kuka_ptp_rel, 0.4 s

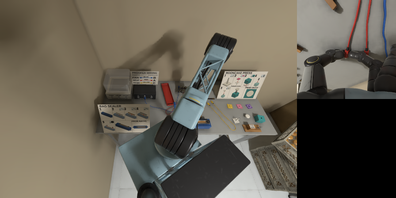R joints 63 71 3 96 -8 7 -68, 388 -584 10, 8 -9 -99, 97 23 5, 10, tips 0 -18 158, 30 125 157, 0 16 160, -30 125 157. Torso joints 806. Base. Head -32 57. Camera -1 166 1094, 46 -28 -84, -52 -85 0

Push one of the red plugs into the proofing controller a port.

PTP_REL {A1 -0.05, A2 -0.02, A3 -0.03, A4 0.17, A5 0.01, A6 -0.15, A7 0.03}
GRIP(17.8)
SET_thumb({thumb_x 0.0, thumb_y -2.0, thumb_z 0.0})
SET_middle({middle_x 0.0, middle_y 2.0, middle_z 0.0})
